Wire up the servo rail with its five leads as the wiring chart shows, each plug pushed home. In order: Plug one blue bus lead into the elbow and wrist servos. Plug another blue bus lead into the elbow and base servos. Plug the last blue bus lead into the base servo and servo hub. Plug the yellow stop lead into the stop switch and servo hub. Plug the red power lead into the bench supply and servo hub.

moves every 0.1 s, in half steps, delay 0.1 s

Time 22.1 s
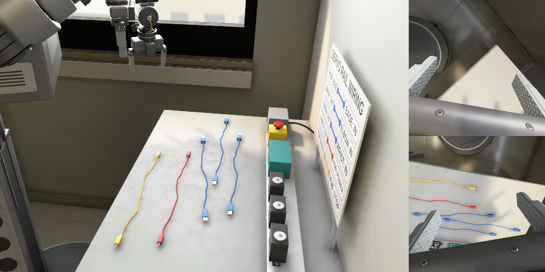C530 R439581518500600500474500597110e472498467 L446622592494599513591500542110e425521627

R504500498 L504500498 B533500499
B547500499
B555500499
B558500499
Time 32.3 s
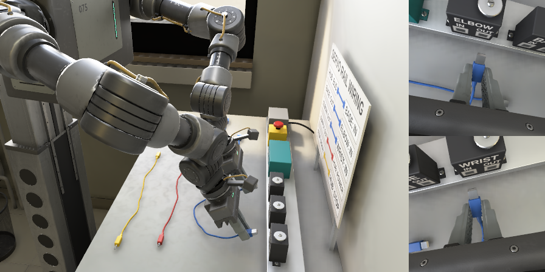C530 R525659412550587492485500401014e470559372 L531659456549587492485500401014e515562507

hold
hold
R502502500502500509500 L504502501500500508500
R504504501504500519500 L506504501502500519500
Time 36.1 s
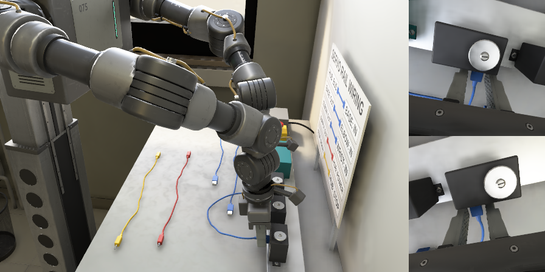C530 R534662411513599498486500401024e481557387 L541662455514599498485500401024e514564507

R481462502500502500500 L480462510
R469446512500516500500 L472446537500486500500
R460450527500540500500e494466487 L472450582500464500500
R464470546500562500500 L480470622500444500500
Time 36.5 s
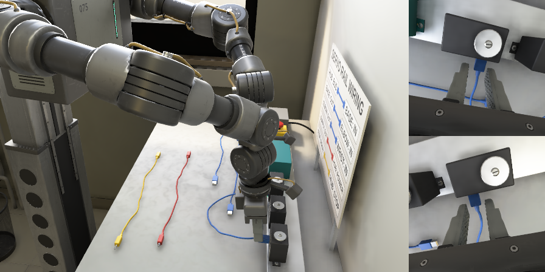C530 R531656411513599498483500402024e480553384 L538656457514599498488500401024e518560512

R476490558500570502500 L491490637500434502500e547494611
R485504566500574502500 L496504642502428502500e537488601
R487508565500572502500 L497510640502426502500e529488600
R484508560500574500500 L494508642502424500500e525482603
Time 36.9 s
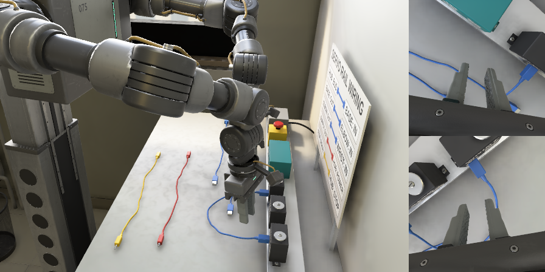C530 R526653422511599493443500418024e482553388 L535653481514599503527499404024e527557532

R482504560500574500500 L494506646502424500500e519488610
R482506560500574500500e523512558 L494506646502426502500e514494617
R482506560500574502500e526500564 L495508650500426502500e506502626
R484506558498572502500e524490566 L496510646500428502500
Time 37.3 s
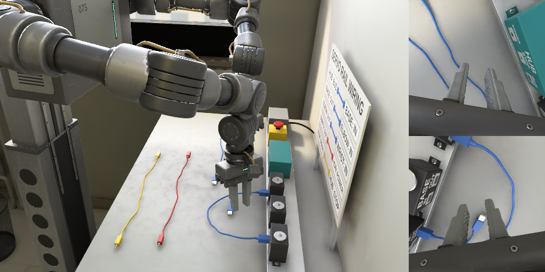C530 R523654433506599489411501454024e486558398 L534654508510599510570500428024e530555553

R485506556500572502500e521498561 L496508642502428500500
R484504550500564500500e516496552 L496506626502436500500
R486504538500552500500e511500539 L495504599502448500500
R491502527500534500500e507500526 L495502564500466500500
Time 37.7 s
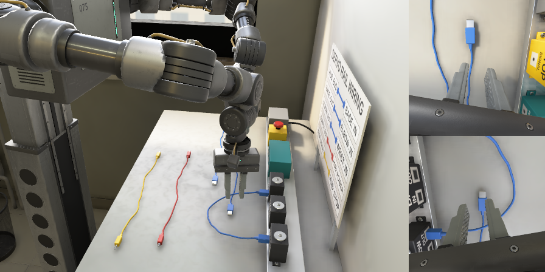C530 R520655444500599486400499499024e490557410 L533655535505599513595500468024e529555577

R495502513 L498500530
hold
L500498498
hold
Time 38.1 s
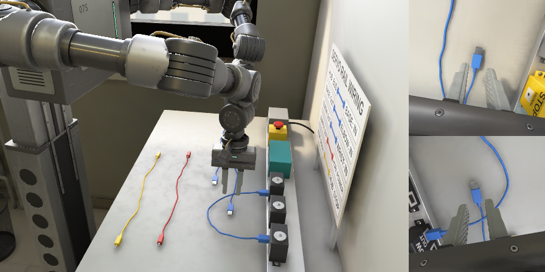C530 R518655447497599486401499514024e491557413 L533656543503599513598500482024e527556585

hold
hold
R500530500500502500500 L500530500500496500500
R500558498498502498500 L500558500500494500500
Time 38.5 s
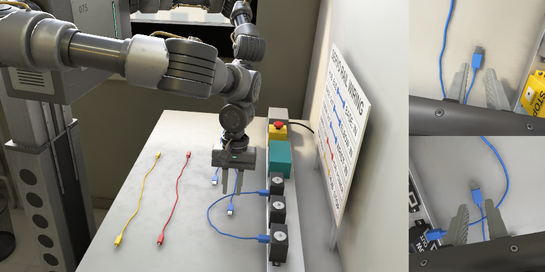C530 R518655447497599487401499514024e491557413 L533656543503599514598500482024e527556585

R500576498 L500574502
R502566500 L502564500500498500500
R500542502 L500540502
hold
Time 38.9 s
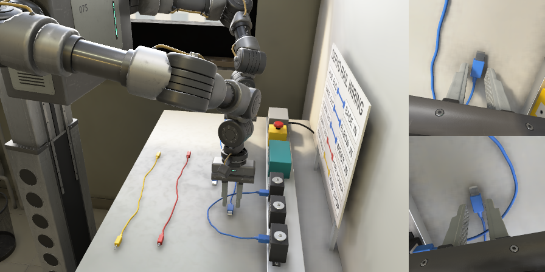C530 R519667447498599486401500515024e490565416 L533667543502599514599500485024e526564583

L500500500
hold
hold
L500500500
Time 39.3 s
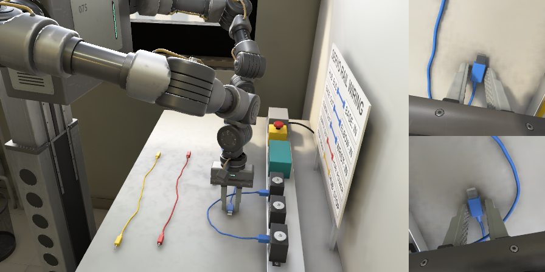C530 R518669447498599486401500515024e490567416 L533669543502599514599500485024e526565583

R500500500500502500475 L500500500500500500475
hold
hold
hold
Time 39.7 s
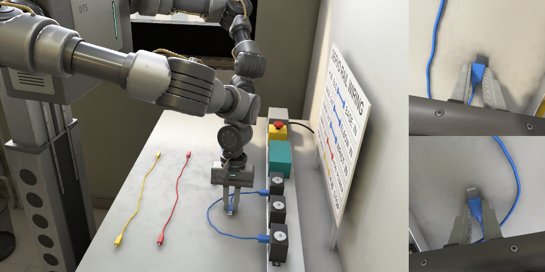C530 R518669447498599486401500516015e490567416 L533669543502599514599500485015e526565583

R500496500 L498496500
R500474500 L498472500
R500446498500496500500 L501444496500502500500
R504414493496484497500e506430481 L502414480502512498500e511440488
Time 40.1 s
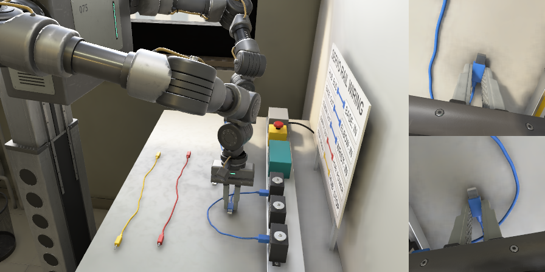C530 R519667447498599486401501516014e490566416 L533667543502599514599500485014e526565583

R503400484493470496500e506412481 L498404457505524495500e518416451
R509402477489452494500 L499408422508542491500
R510422471487442491500 L499424400511556488500
R513438466485436491500 L500436388511566486500e511424362
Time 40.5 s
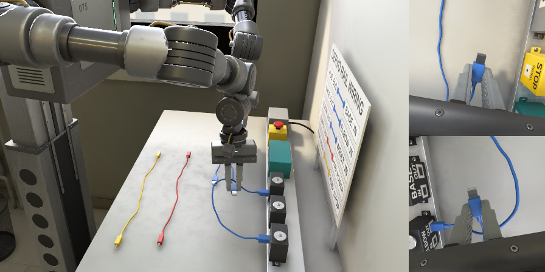C530 R520649444505598481400504493014e491552412 L533650534509598516594497466014e529551576

R512452462485434491500 L501446390511568484500e502428366
R510470457484434489500 L502460398511568484500e493448378
R509490455486436489500 L501480404511566486500e489480400
R509510455486434489500 L503502403509568485500
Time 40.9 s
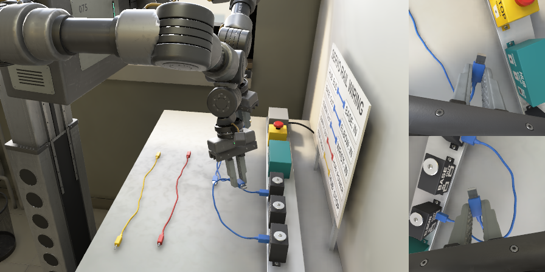C530 R522641437521595478413508451014e490541407 L533640513526595515569493428014e530539551

R512524458486434489500 L504520397509568485500
R512538468486434489500 L502540386511568484500
R514548480486436489500e483550450 L498556377509566484500
R512556490486436489500e479566451 L493566370509564485500
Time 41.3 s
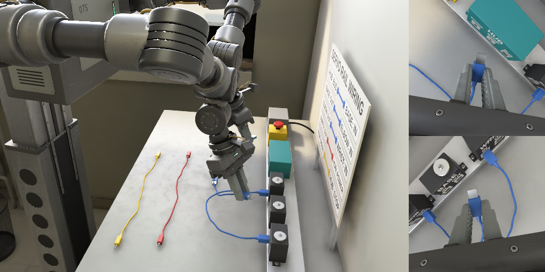C530 R524646430537591482443507418014e487542398 L534645493540591508531494405014e527542533

R513560498486440489500e474578448 L494566376507560487500
R512552502489452492500 L494556395506548489500e469560439
R511538506491464494500 L496540418504536491500e478556465
R505528507495476495500e489528486 L494530448501522494500e487552485
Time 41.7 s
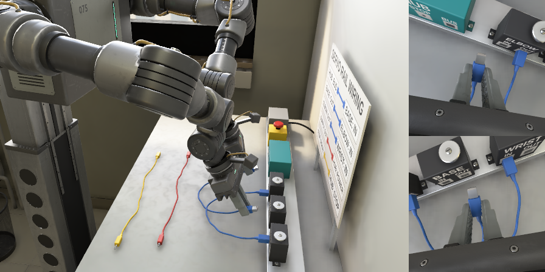C530 R527656429547587490476501403014e483554389 L533656470548588497494499400014e520553515

R502516509498486498500e489526486 L498516469501514496500e493538496
R501508504500494498500 L501508486
L499504494
R500500500500498500500
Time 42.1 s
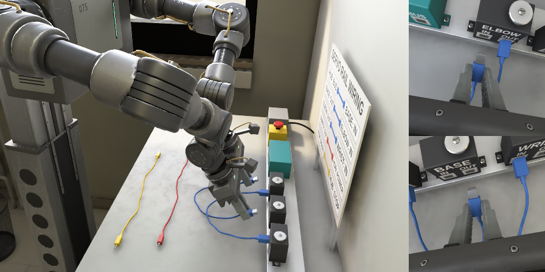C530 R528660430550586493485500401014e481559387 L533659464549587493485500401014e518561513

hold
hold
hold
R502502500500500508500 L504500501500500508500
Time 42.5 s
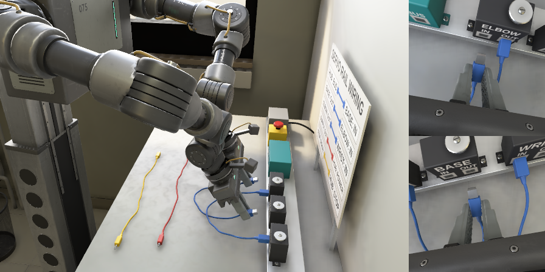C530 R527659430550587493486500401014e481559387 L533660464549587493486500401014e518561513

R504504499503500517500 L506502499502502519500
R506504499503500525500 L508504500503502525500
R506506499504500529500 L506506499502500529500
R506506501504502529500 L506506499504500529500
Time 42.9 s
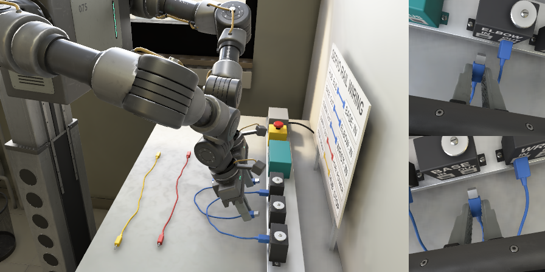C530 R528660430539592494486500401014e482558388 L534660464539592494485500401014e520560516

R506506499504502529500 L508506500504500529500
R506504499505500527500 L506504499505500527500
R506502499504500523500 L508504500504500523500
R506502499503500517500 L508502500503500517500
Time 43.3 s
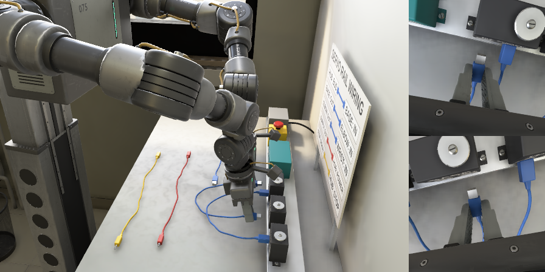C530 R530661430521598497485500401014e484557393 L535661464521598497485500401014e521560518

R508502500502500513500 L509502498502500513500
R509500498 L509500498
R511500498 L511500498
R511500498 L513500498
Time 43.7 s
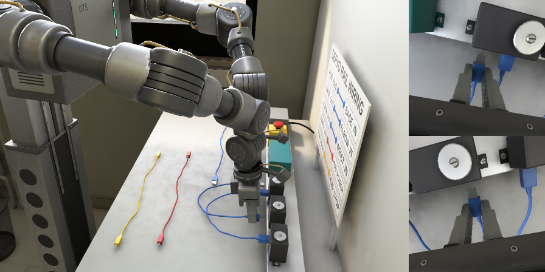C530 R531662429514599498485500401014e486557396 L537662464513599498485500401014e520561517

R513500498 L513500498
R513500498 L513500498
R515500499 L515500499
R517500497 L519500498
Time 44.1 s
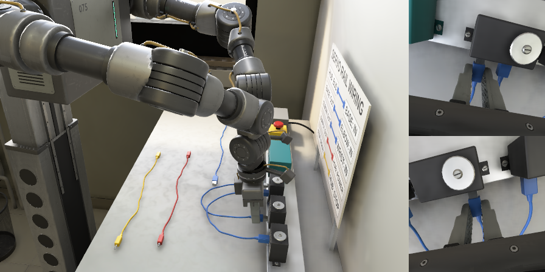C530 R534662429514599498485500401014e486557397 L540662464513599498485500401014e520561517

R523498496 L523500496
R531498496 L531498496
R538500495 L538498495
R534500494 L536498495
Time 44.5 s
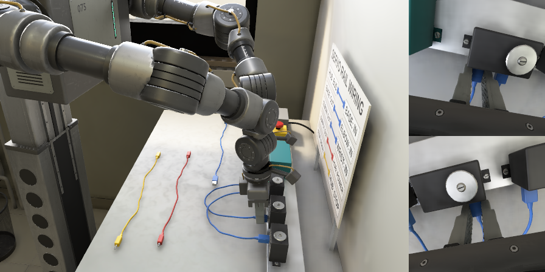C530 R536662429512599498485500401014e487558400 L542662463512599498485500401014e519562515

R523500496 L525500497
R513500496 L517500497
R504500499 L506500499
R498500500 L502500500
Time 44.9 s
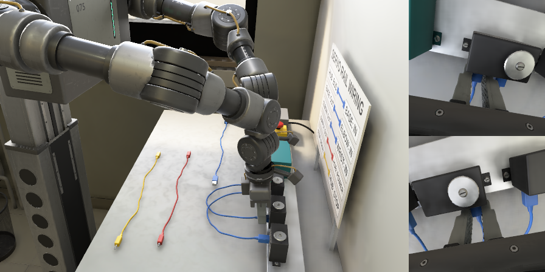C530 R537662429513599498486500401014e487559401 L543662463512599498485500401014e519562514

R496500501 L498498502
hold
hold
R496498499
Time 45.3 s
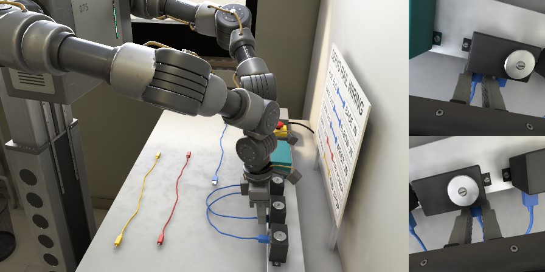C530 R537662429514599498485500401014e487558399 L543662463513599498485500401014e520562515

hold
hold
R496498499500502500510 L498498502500500500510
hold
hold
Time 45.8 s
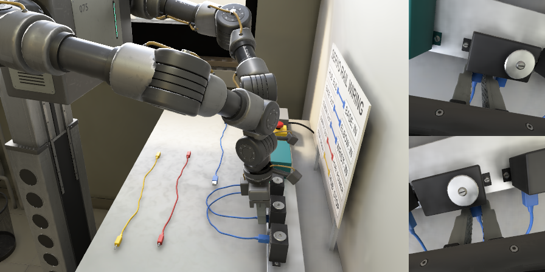C530 R537662429514599498485500401017e487558399 L543662463513599498485500401014e520562516

R500498502
L500500500
hold
R494492501 L493488503
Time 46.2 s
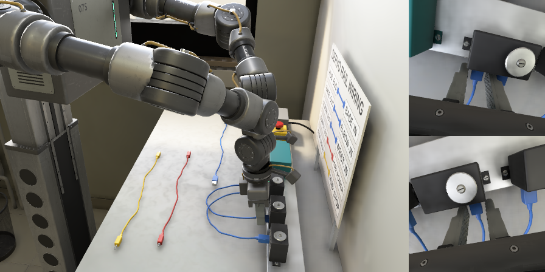C530 R537662429515599498485500401024e487558399 L542661463513599498485500401024e520562516

R485472503 L478462506
R473456513500506500500 L469446531500490498500
R460448529500520500500e499462494 L466450571500474500500e537458572
R456460546500538500500 L472470613500458500500e540472596
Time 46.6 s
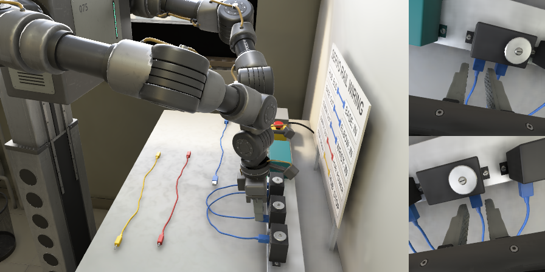C530 R534657429514599498484500401024e486555397 L539656465514599498487500401024e522557519

R464480560500550502500 L480488635500448502500
R471498566500556502500 L483502646500444502500
R473506566500558502500 L485508648500444502500
R471506566500560500500 L485508648502444500500
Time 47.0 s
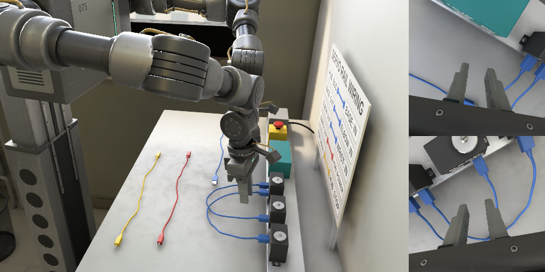C530 R527652439513599494456500410024e488553401 L534652488514599502517499401024e529554539

R470504568500560500500 L484506642502444500500
R472504570500560500500e517514567 L482506641502442500500e499502616
R472504570500558500500e516502573 L482506641502442502500e495498619
R472504568500558500500e514496574 L485506640500444502500e487498620
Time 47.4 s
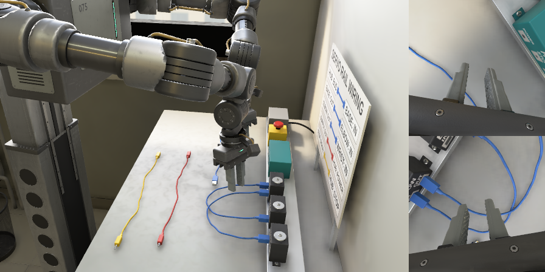C530 R521653452509599490424500435024e491557412 L531653515512599507552499415024e530556563

R470504568500558500500e514496576 L484506642500444502500
R470506568500560500500e508504571 L484504642502444500500
R470506568500560500500e505504568 L482504641502446500500
R470504568502558500500e503504566 L483504639502446500500
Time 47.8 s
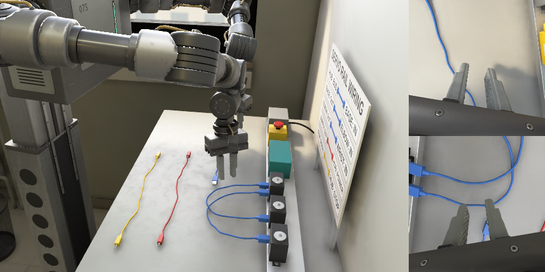C530 R516654465505599486405500468024e493557426 L528655542508599510580500440024e526556587

R473504562500554500500 L483504637500446500500
R477504555500548500500 L486504624500450500500
R481502543500538500500e498502540 L488504600500460500500
R487500526500522500500e499490526 L492502560502476500500
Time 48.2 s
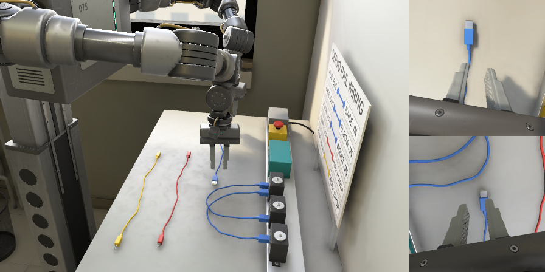C530 R511655477500599486400500504024e493559437 L525655568504599513596500472024e515555610

R494500509500510500500e501488516 L497500528
hold
L500500498500500500500
L500500498
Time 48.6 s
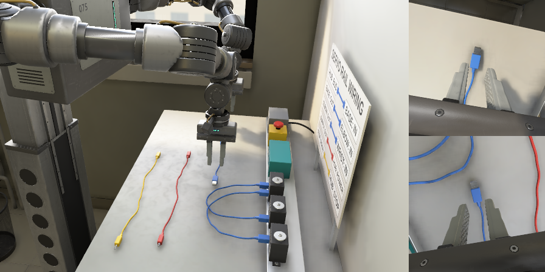C530 R509655481498599486401500514024e493557441 L524656576502599514598500482024e510555617

hold
R500504500 L500504500
R500530498502502500500 L498528500500496500500
R501558496 L496554501500494500500
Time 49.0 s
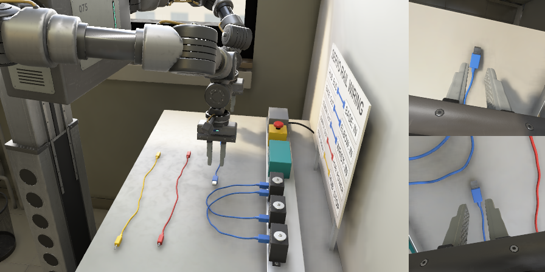C530 R509656481498599486401500514024e493557441 L524656576502599513598500482024e510555617

R500572498 L496570501502494500500
R500564500 L498564502
R500540500 L500540500
hold
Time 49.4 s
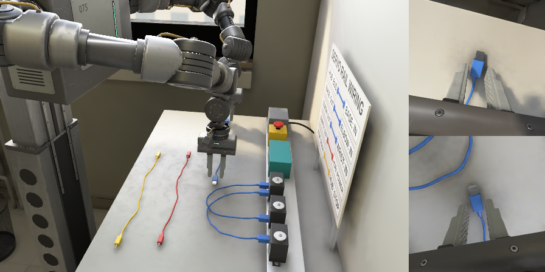C530 R509667480498599486401500515024e492566443 L523667576502599514599500485024e511562614

hold
R498500500
hold
R500500500500502500475 L500500500498500500475
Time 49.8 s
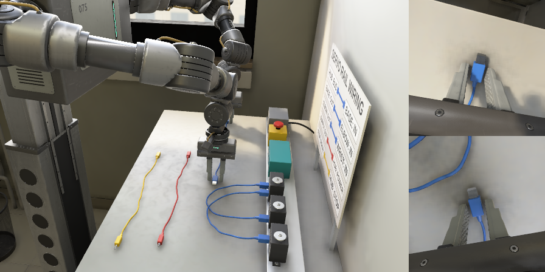C530 R509669480498599487401500515024e491567443 L523669577502599514599500485024e511563614

hold
L498500500500500500500
hold
hold
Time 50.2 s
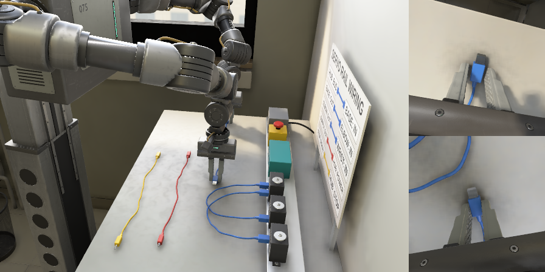C530 R509669480498599486401500516015e491568443 L523669577502599513599500485024e511563614

R500500500
hold
hold
R500486500 L500486500
